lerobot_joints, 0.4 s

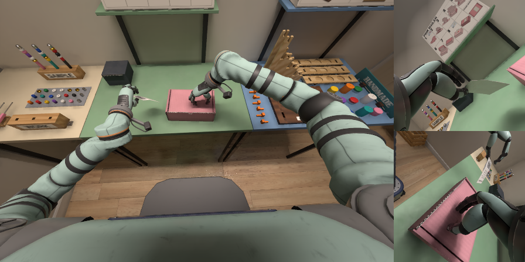R joints 65 38 -55 91 102 -79 -9, 499 -40 84, 7 -12 -99, 5 99 -11, 37, tips 13 15 105, 17 63 105, 4 65 105. L joints 17 45 -30 136 1 -80 85, 485 213 155, 68 4 -74, -73 -4 -68, 13, tips 12 -27 104, 17 -52 105, 4 -52 105. Torso joints 241. Base. Camera 127 -2 546, 45 -3 -89, -4 -100 1
{"right_j1.pos": 65.2, "right_j2.pos": 38.1, "right_j3.pos": -54.8, "right_j4.pos": 91.4, "right_j5.pos": 102.0, "right_j6.pos": -79.4, "right_j7.pos": -8.6, "right_grip.pos": 46, "right_thumb_x.pos": 13.0, "right_thumb_y.pos": 14.7, "right_thumb_z.pos": 104.6, "right_index_x.pos": 17.3, "right_index_y.pos": 62.6, "right_index_z.pos": 105.0, "right_middle_x.pos": 4.0, "right_middle_y.pos": 65.5, "right_middle_z.pos": 105.2, "left_j1.pos": 16.7, "left_j2.pos": 44.8, "left_j3.pos": -29.8, "left_j4.pos": 135.8, "left_j5.pos": 0.5, "left_j6.pos": -80.1, "left_j7.pos": 85.4, "left_grip.pos": 16, "left_thumb_x.pos": 11.8, "left_thumb_y.pos": -26.9, "left_thumb_z.pos": 104.1, "left_index_x.pos": 17.3, "left_index_y.pos": -52.3, "left_index_z.pos": 104.9, "left_middle_x.pos": 3.9, "left_middle_y.pos": -52.2, "left_middle_z.pos": 105.3, "t1.pos": 240.9, "forward.pos": 0.0, "left.pos": 0.0, "turn_left.pos": 0.0}

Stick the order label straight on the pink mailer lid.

{"right_j1.pos": 65.1, "right_j2.pos": 38.1, "right_j3.pos": -55.2, "right_j4.pos": 91.7, "right_j5.pos": 101.9, "right_j6.pos": -79.6, "right_j7.pos": -8.2, "right_grip.pos": 48, "right_thumb_x.pos": 12.7, "right_thumb_y.pos": 14.6, "right_thumb_z.pos": 105.0, "right_index_x.pos": 19.0, "right_index_y.pos": 66.4, "right_index_z.pos": 105.5, "right_middle_x.pos": 3.9, "right_middle_y.pos": 64.4, "right_middle_z.pos": 106.2, "left_j1.pos": 16.7, "left_j2.pos": 45.3, "left_j3.pos": -29.0, "left_j4.pos": 135.9, "left_j5.pos": 1.8, "left_j6.pos": -80.1, "left_j7.pos": 85.2, "left_grip.pos": 17, "left_thumb_x.pos": 12.6, "left_thumb_y.pos": -25.9, "left_thumb_z.pos": 104.1, "left_index_x.pos": 17.3, "left_index_y.pos": -52.3, "left_index_z.pos": 104.9, "left_middle_x.pos": 4.0, "left_middle_y.pos": -52.2, "left_middle_z.pos": 105.3, "t1.pos": 240.6, "forward.pos": 0.0, "left.pos": 0.0, "turn_left.pos": 0.0}
